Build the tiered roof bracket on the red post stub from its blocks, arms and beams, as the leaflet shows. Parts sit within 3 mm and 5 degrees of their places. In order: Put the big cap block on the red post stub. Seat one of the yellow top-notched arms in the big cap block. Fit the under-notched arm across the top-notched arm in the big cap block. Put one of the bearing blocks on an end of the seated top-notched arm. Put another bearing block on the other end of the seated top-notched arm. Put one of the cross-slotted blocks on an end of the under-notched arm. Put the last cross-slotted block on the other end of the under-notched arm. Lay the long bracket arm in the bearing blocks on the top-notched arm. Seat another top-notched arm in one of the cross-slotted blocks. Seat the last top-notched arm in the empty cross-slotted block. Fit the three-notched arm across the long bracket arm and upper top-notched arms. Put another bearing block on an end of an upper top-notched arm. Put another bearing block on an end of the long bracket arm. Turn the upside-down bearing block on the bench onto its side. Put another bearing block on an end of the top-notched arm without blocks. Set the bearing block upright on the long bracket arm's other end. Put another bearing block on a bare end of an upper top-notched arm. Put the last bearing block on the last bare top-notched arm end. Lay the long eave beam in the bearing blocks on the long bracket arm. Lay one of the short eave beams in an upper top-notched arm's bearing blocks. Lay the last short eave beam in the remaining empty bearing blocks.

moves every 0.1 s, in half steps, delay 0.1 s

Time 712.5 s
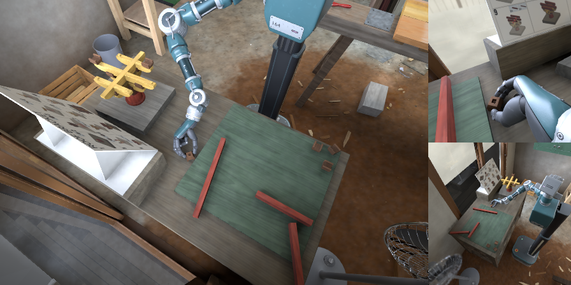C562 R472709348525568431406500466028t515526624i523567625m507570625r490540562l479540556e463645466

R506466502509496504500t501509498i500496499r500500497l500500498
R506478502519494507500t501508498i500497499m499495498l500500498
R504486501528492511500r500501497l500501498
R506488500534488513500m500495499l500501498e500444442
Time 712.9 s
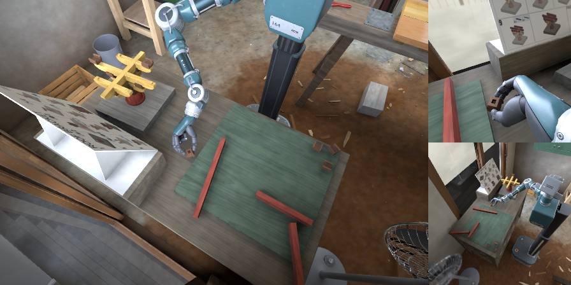C562 R472703348524577441407500462028t516525624i524567625m506569625r490540559l479540553e461636463

R506488502535488515500t500510498m500494499r500501498l500501498e505442436
R506490502536488518500t500509498m500495499r500501498e511450436
R506492502536488518500t500510498m500494498l500501499
R508494501536488518500t500509498r499501499
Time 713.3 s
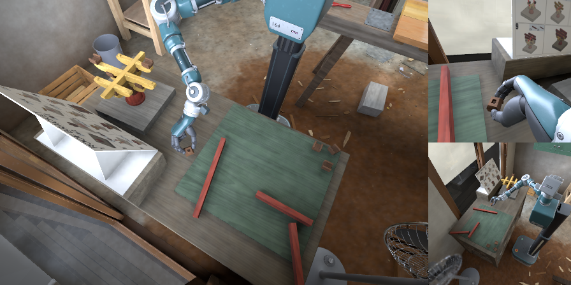C562 R472701349519590461411500455028t516525624i524567625m506569625r490542557l478541551e461624454

R509496504536488518500t500508499i500498500r499501499
R507496503536488518500t500509498
R507496503535488520500t500508499m500495499
R507496503535488522500
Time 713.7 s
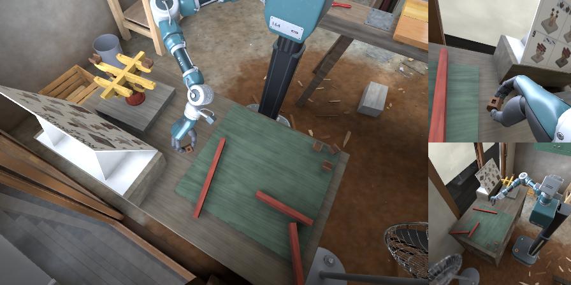C562 R471699350509599486415500447028t516525624i524567625m506569625r490542556l478542551e465617444

R507498503533488521500e536496439
R509500504532490523500e539498438
R510498502532490523500
R510500502532488523500
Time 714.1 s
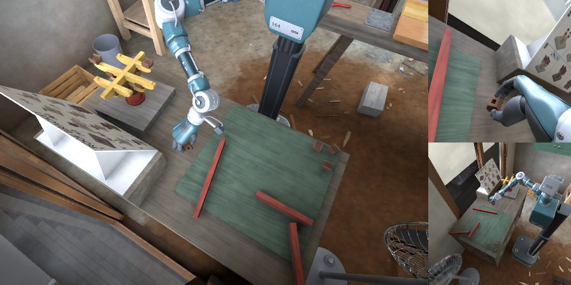C562 R471699351493599510420500440028t516525625i524567625m507569626r490542556l478542551e472612434

R507502503529488524500
R509504505529488526500
R509504505529490526500
R509504504529490526500
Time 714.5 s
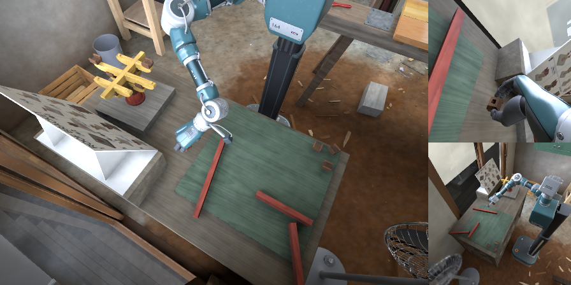C562 R471699352474592529425500433028t516525625i524567625m507569626r490542556l478542551e479612425

R509506504529488526500
R509506505529488526500e535574470
R509508505525490524500e529582479
R505514510521492523500e531572480
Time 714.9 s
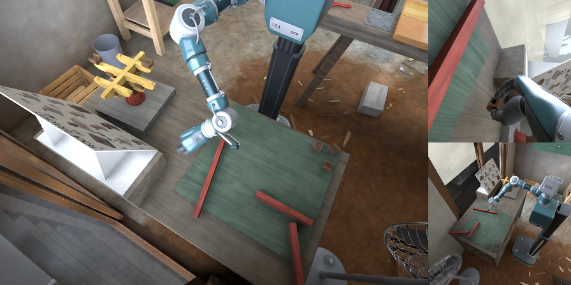C562 R471699352454577544431501427028t516525625i524567625m507569626r490543556l478542551e485619419

R506514507513494516500e528556483
R507514505506498507500e521544489
R506512502e519534490
R506508502501500503500e518530492
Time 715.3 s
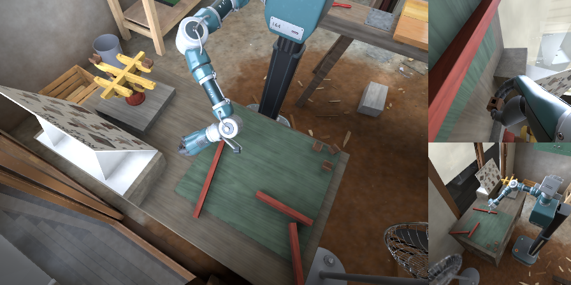C562 R471702353446569548434500425028t516525625i524567625m507569626r490543556l478542551e487624418

Re519524490
R506502502500500500500
hold
hold
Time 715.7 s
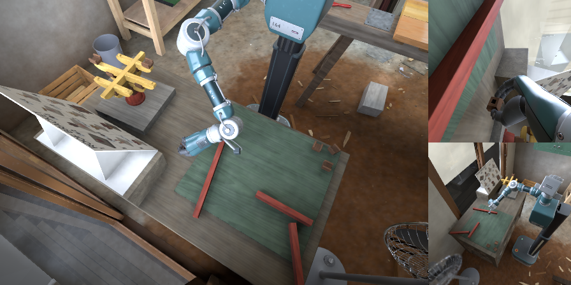C562 R471702353445568548434500425028t516525625i524567625m507569626r490543556l478542551e488623417

hold
R505502504
R505508504
R505512504
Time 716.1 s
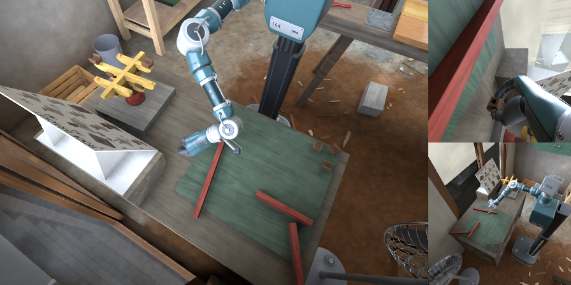C562 R471703353445568548434500425028t516525625i524567625m507569626r490543556l478542551e488624417

R507514503
R507514503
R507514505t500508498m499494498e513542499
R505512504e513544499
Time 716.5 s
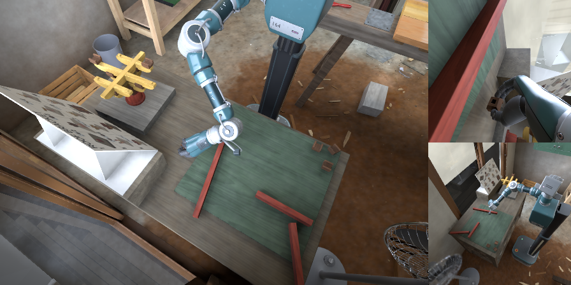C562 R471705353445568548434500425028t516525625i524567625m507569626r490543556l478542551e488627417

R502512505502500501500e516542497
R503510503e516538497
R506512502e519534494
R507512503
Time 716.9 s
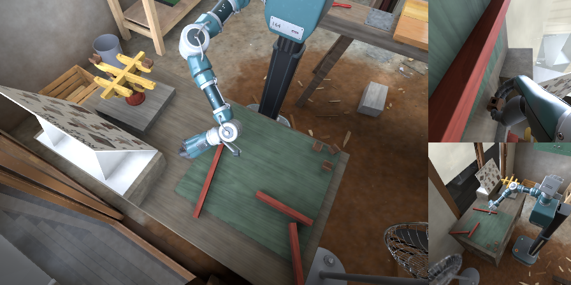C562 R470707353445568549434500425028t516525624i524567625m506569626r490543556l478542551e488630418

R507508503
hold
hold
R505500504t501506499m500495498
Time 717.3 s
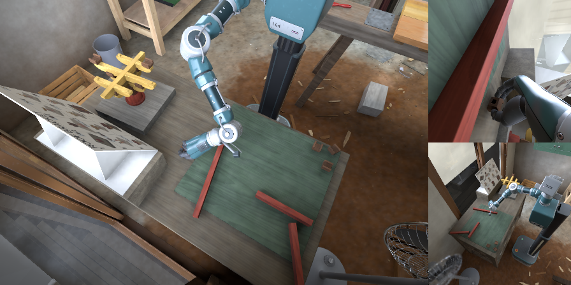C562 R471708353445568548434500425028t515525624i524567625m506569626r490543556l478542551e488631418

Rt500503500i500499500m500498500
Rt500499500i500501500m500501500
R507502505t500499500
Rt500498500i500502500m500502500
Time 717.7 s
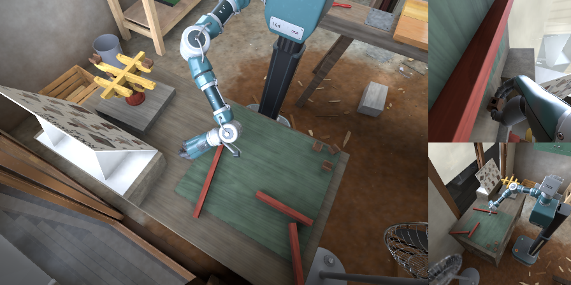C562 R471708353445568548434500425030t515524625i524567625m506571626r490543556l478542551e488631418

R505494504t500498500i500503500m500502500
R505472504t500496500i500505500m500504500r500500501
R507452505t500491500i500510500m500508500r500498503l500499501
R519452505499494497500r500498506l501498505
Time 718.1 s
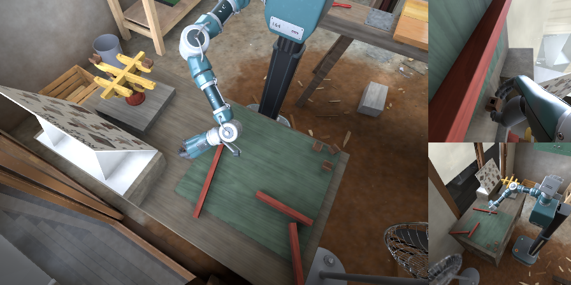C562 R471705353445568548434500425037t515521625i524572625m506574626r490542556l478542551e486627419

R537460503498486495500r500499504l500499504
R571468503493474489500l501499506e492484503
R605470505490464486500r500500502
R624472506490456481500l501499503
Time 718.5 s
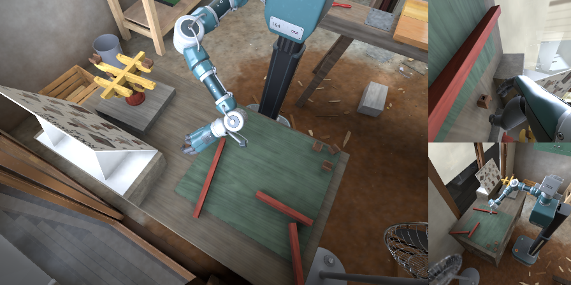C562 R484695353442574534449500414050t515514625i524579625m506580626r490541562l479540558e483620421

R630476506493452480500r500500502
R633478505493452478500r500500502l500500501e493494506
R635480504496452477500r500500502e497496503
R633484503498452476500r500500502e497498503
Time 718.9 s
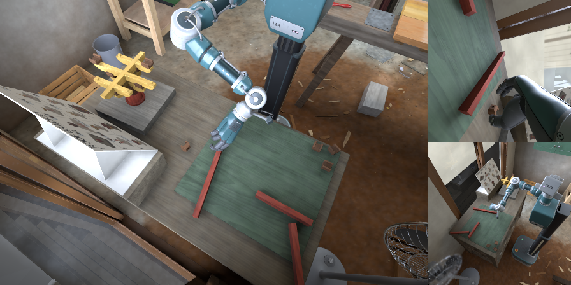C562 R508691353445583512478500402050t515514625i524579625m506580626r490540564l479539559e483617421

R629486504500452477500e493504506
R630488502500452477500r500500501e497506503
R630492502503452475500e503510499
R630492502505452476500e503514499
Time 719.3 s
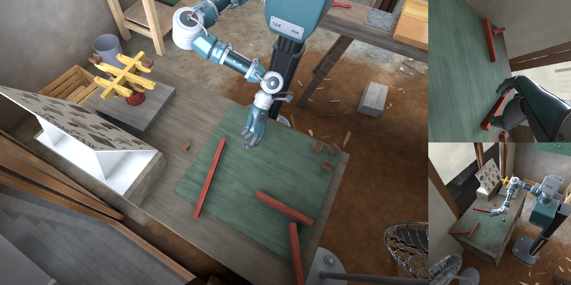C562 R535688353459591494514500401050t515514625i524579625m506580626r490540566l478539559e486617418

R630494502507450477500e508512495
R630500500510450478500
R631504498512452479500m501500499
R633504499514452480500
